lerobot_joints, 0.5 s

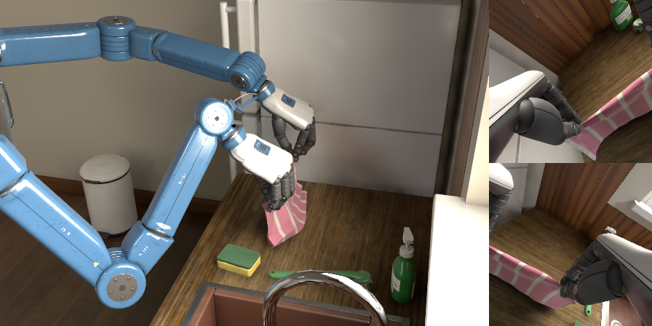R joints 25 13 -2 118 -8 -110 41, 723 -357 149, 10 9 -99, 72 -69 1, 0, tips 22 57 178, 30 74 179, 6 71 178, -18 70 173, -39 73 156. L joints 85 2 -91 64 65 -53 23, 880 -205 147, 10 9 -99, -72 69 -1, 0, tips 21 -56 178, 30 -71 178, 6 -71 178, -18 -70 172, -39 -73 155. Torso joints 484. Camera 106 -1440 1001, 38 77 -52, 88 -47 -4
{"right_j1.pos": 25.3, "right_j2.pos": 13.0, "right_j3.pos": -1.8, "right_j4.pos": 117.8, "right_j5.pos": -8.0, "right_j6.pos": -110.1, "right_j7.pos": 40.8, "right_grip.pos": 0, "right_thumb_x.pos": 21.6, "right_thumb_y.pos": 56.5, "right_thumb_z.pos": 178.4, "right_index_x.pos": 30.3, "right_index_y.pos": 74.4, "right_index_z.pos": 179.3, "right_middle_x.pos": 5.6, "right_middle_y.pos": 71.0, "right_middle_z.pos": 178.1, "right_ring_x.pos": -17.8, "right_ring_y.pos": 70.3, "right_ring_z.pos": 172.5, "right_little_x.pos": -39.4, "right_little_y.pos": 73.2, "right_little_z.pos": 155.5, "left_j1.pos": 84.7, "left_j2.pos": 2.3, "left_j3.pos": -91.5, "left_j4.pos": 63.8, "left_j5.pos": 64.5, "left_j6.pos": -53.0, "left_j7.pos": 22.9, "left_grip.pos": 0, "left_thumb_x.pos": 20.6, "left_thumb_y.pos": -55.7, "left_thumb_z.pos": 177.6, "left_index_x.pos": 30.0, "left_index_y.pos": -70.8, "left_index_z.pos": 178.1, "left_middle_x.pos": 6.1, "left_middle_y.pos": -70.8, "left_middle_z.pos": 177.7, "left_ring_x.pos": -18.1, "left_ring_y.pos": -69.8, "left_ring_z.pos": 172.5, "left_little_x.pos": -39.4, "left_little_y.pos": -73.1, "left_little_z.pos": 154.8, "t1.pos": 483.9}

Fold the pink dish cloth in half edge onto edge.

{"right_j1.pos": 19.1, "right_j2.pos": 11.2, "right_j3.pos": -8.7, "right_j4.pos": 121.2, "right_j5.pos": -15.0, "right_j6.pos": -112.2, "right_j7.pos": 44.1, "right_grip.pos": 0, "right_thumb_x.pos": 22.4, "right_thumb_y.pos": 75.7, "right_thumb_z.pos": 172.4, "right_index_x.pos": 28.9, "right_index_y.pos": 62.2, "right_index_z.pos": 175.2, "right_middle_x.pos": 6.2, "right_middle_y.pos": 67.8, "right_middle_z.pos": 176.6, "right_ring_x.pos": -17.8, "right_ring_y.pos": 70.3, "right_ring_z.pos": 172.5, "right_little_x.pos": -39.4, "right_little_y.pos": 73.1, "right_little_z.pos": 155.5, "left_j1.pos": 80.9, "left_j2.pos": 11.5, "left_j3.pos": -92.3, "left_j4.pos": 75.8, "left_j5.pos": 64.2, "left_j6.pos": -50.5, "left_j7.pos": 25.7, "left_grip.pos": 0, "left_thumb_x.pos": 23.0, "left_thumb_y.pos": -73.2, "left_thumb_z.pos": 171.7, "left_index_x.pos": 29.0, "left_index_y.pos": -63.1, "left_index_z.pos": 175.7, "left_middle_x.pos": 5.6, "left_middle_y.pos": -68.7, "left_middle_z.pos": 176.3, "left_ring_x.pos": -18.1, "left_ring_y.pos": -69.8, "left_ring_z.pos": 172.5, "left_little_x.pos": -39.3, "left_little_y.pos": -73.1, "left_little_z.pos": 154.8, "t1.pos": 483.7}
